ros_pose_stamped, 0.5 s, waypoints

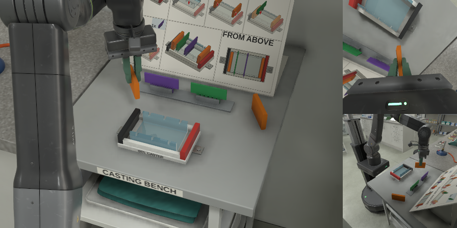R 598 14 90, 0 0 -100, -49 87 0, 11. Camera -337 -301 815, 74 18 -65, 22 -98 -1
pose: {position: {x: 0.5976, y: 0.0139, z: 0.0897}, orientation: {x: 0.253, y: -0.967, z: 0.000, w: 0.000}}
gripper: {position: 0.0112}

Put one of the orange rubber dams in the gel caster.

pose: {position: {x: 0.5133, y: -0.0099, z: 0.1030}, orientation: {x: -0.038, y: -0.999, z: 0.000, w: 0.000}}
gripper: {position: 0.0072}
